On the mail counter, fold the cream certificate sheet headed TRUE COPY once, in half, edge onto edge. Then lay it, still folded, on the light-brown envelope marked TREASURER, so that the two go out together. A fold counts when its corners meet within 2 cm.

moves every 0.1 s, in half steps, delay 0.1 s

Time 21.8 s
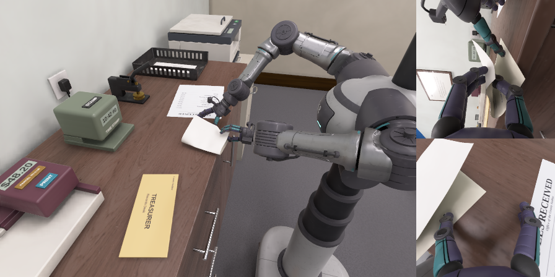C538 R494626431431570482463488592083t500450596i508549597m492549596e561558455 L510621412403500524500600500000t500507596i508497596m492497596e534588360

hold
hold
Rt500509504
hold
Rt500508503m500498500
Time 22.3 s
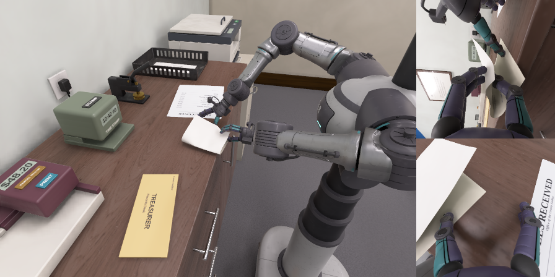C538 R494626431431570482463488592083t500450596i508549597m492549596e561558455 L510621412403500524500600500000t500507596i508496596m492496596e534588360

R500496506t500506501i500496500m500495501
R503482512t500505500i500495500m500494501
R507464518502492500500m500496500
R517448519500480498500t500501499i500497500
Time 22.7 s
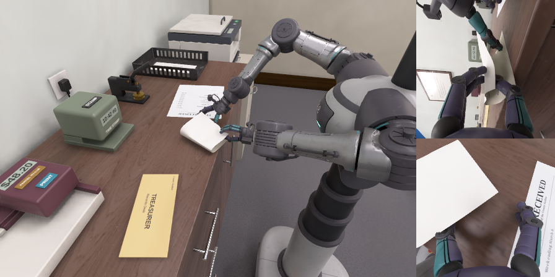C538 R494624433431570482463487592078t500456597i508545597m492544597e562556455 L509621412403500524500600500000t500507596i508496596m492496596e534588360

R517444511498472498500t500504501i500495501m500495501
R508466502498480500500t500499499i500500499m500500499
R502488498500492500500t500501500i500499500m500499500
Rt500510501i500492501m500492501
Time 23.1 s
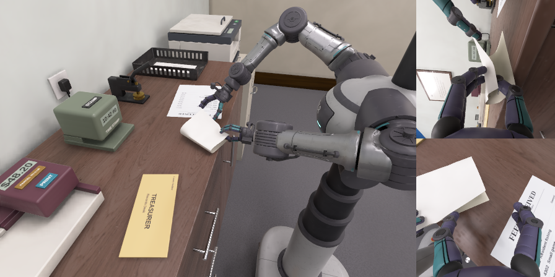C538 R497615435435570471450489586073t500457597i508542597m492541597e566548456 L509621412403500524500600500000t500507596i508496596m492496596e534588360

R500500498t500500499i500501500m500501500
R500500500t500498499
R500496500
R502480500500498500500
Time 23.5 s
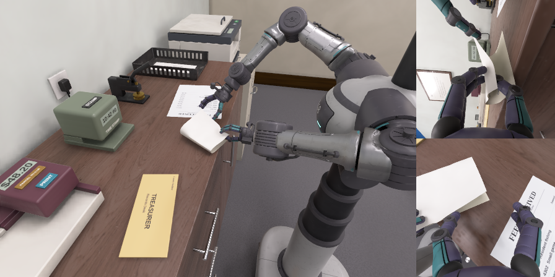C538 R497615435435571471449489585072t500458597i508542597m492541597e566548456 L509621412403500524500600500000t500507596i508496596m492496596e534588360

R504462498500494500500
R507450480498482498500 L498500498
R505446456496466496500 L496500494e495506490
R494460432494460496500 L494498492e493508486
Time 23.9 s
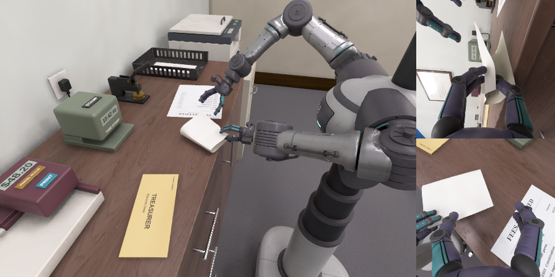C538 R498607432439571464441490580074t500457596i508543597m492542597e567543454 L509621412403500524500600500000t500507596i508496596m492496596e534588360

R481482419494460496500 L494498492e493506488
R469506418496472496500 L494500494e496504492
R463520424498486498500 L494500494
R466526438498498500500 L496500496
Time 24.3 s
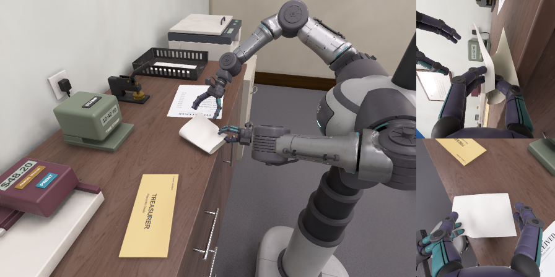C538 R493604415452571449423494564075t500457596i508543597m492542597e561542447 L508621410403500524500600500000t500507596i508496596m492496596e533589358

R471524456500504500500
R483516477
hold
hold
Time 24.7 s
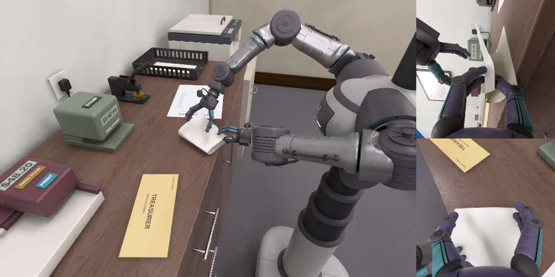C538 R488609407451571449424495565075t500457596i508543597m492542597e554547440 L507621410403500524500600500000t500507596i508496596m492496596e533589357

hold
hold
R494516496
R490532493500500502500
R489536491500498502500
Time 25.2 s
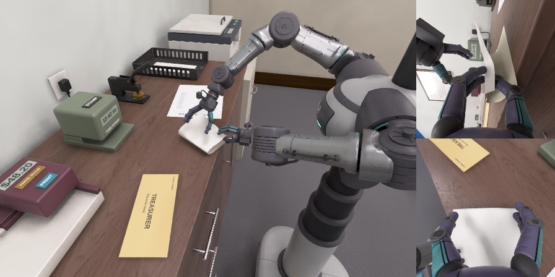C538 R487611407451571449424494565075t500457596i508543597m492542597e553548440 L507621410403500524500600500000t500507596i508496596m492496596e533589357

R494534492
R498532492500498500500 L500500498
R498530494500498500500
R496528496500496500500 L498502496
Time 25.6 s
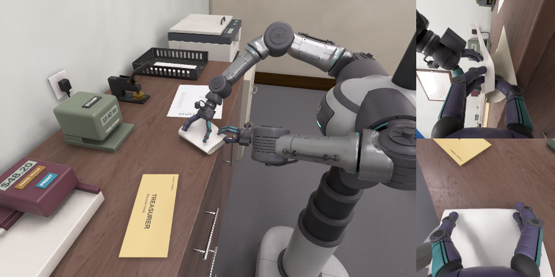C538 R486618405451571448423494564075t500457596i508543597m492542597e550554439 L507621410403500524500600500000t500507596i508496596m492496596e533589357

R496528496 L498502496
R498524496500498500500 L498502496
R498522496 L498502496
R500518496502498500500 L498502496
